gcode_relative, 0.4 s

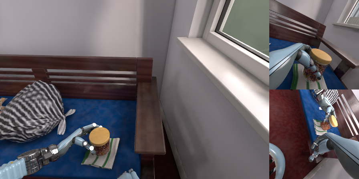R 313 -4 579, -30 -33 -90, 81 42 -42, 37, tips 16 62 127, 25 116 128, 6 116 127, -11 117 122, -28 119 106. L 545 132 576, -27 -83 -50, -95 31 0, 87, tips 16 -39 128, 25 -143 127, 6 -141 127, -12 -136 123, -28 -140 106. Head -6 40. Camera 207 -8 1163, 76 -8 -65, -10 -99 0

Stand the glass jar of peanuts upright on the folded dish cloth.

T1 G91 G1 X0.0 Y0.0 Z0.0 A0.0 B0.0 C0.0 S37.7
T2 G91 G1 X-0.8 Y0.4 Z-18.1 A0.0 B0.0 C0.0 S72.3
